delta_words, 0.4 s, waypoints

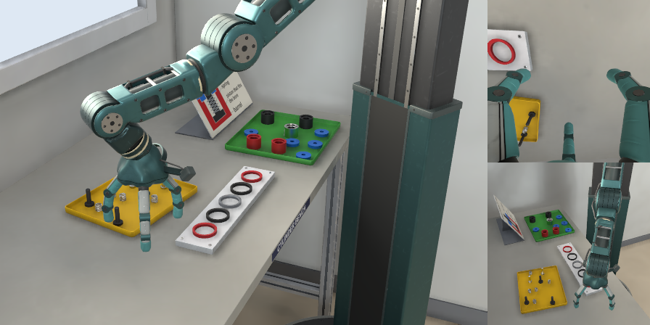R -184 654 1053, -3 100 -4, -77 -5 -64, 134, tips 0 -75 153, 65 38 153, -65 38 153. Base. Camera 1576, 0 45 90, 100 -1 0

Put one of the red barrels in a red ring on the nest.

R left 57 up 5 away 81 tipnear 4 ccw 6 tipleft 4 close 26t500510500i486492500m514492500 B500500500
